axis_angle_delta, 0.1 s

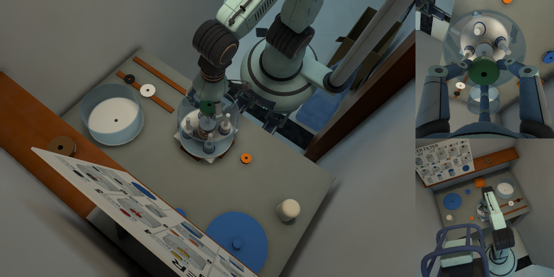R 348 -40 200, 0 0 -100, 100 2 0, 48, tips 0 -33 146, 27 15 146, -28 16 146. Base. Camera 713 192 916, -36 -22 -91, -62 79 6

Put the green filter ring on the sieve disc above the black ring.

position: 0.0 0.0 -0.4; rotation: -0.06 -1.00 0.02 0.1; gripper: 3.3; thumb: 0.0 1.6 -0.6; index: -1.8 -1.3 -0.8; middle: 1.9 -1.4 -0.9
base: 0.0 0.0 0.0
